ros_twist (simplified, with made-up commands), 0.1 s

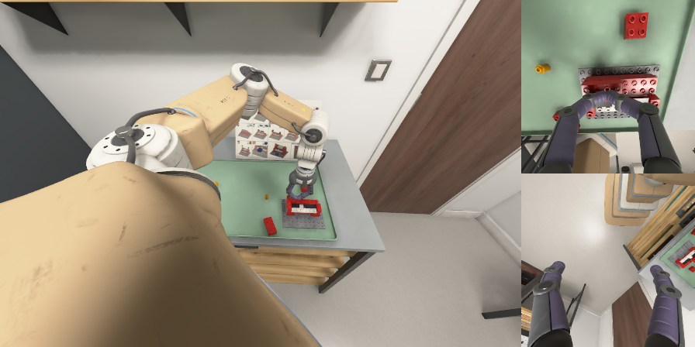R 281 -202 419, 0 0 -100, 0 100 0, 126, tips 0 -74 146, 0 74 147. L 395 331 68, 1 0 -100, 82 -58 0, 0, tips 0 4 142, 0 -7 143. Base. Head 58 46. Camera 57 67 617, 37 59 -72, 84 -54 0

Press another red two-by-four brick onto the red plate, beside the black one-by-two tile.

right_twist: {linear: {x: 0.000, y: 0.000, z: 0.000}, angular: {x: 0.00, y: 0.00, z: 0.00}}
right_gripper: {position: 0.126}
right_thumb: {thumb_x: 0.000, thumb_y: 0.000, thumb_z: 0.000}
right_index: {index_x: 0.000, index_y: 0.000, index_z: 0.000}
left_twist: {linear: {x: 0.000, y: 0.000, z: 0.000}, angular: {x: 0.00, y: 0.00, z: 0.00}}
left_gripper: {position: 0.000}
left_thumb: {thumb_x: 0.000, thumb_y: 0.000, thumb_z: 0.000}
left_index: {index_x: 0.000, index_y: 0.000, index_z: 0.000}
cmd_vel: {linear: {x: 0.000, y: 0.000}, angular: {z: 0.00}}
head: {pan: 0.00, tilt: 0.00}
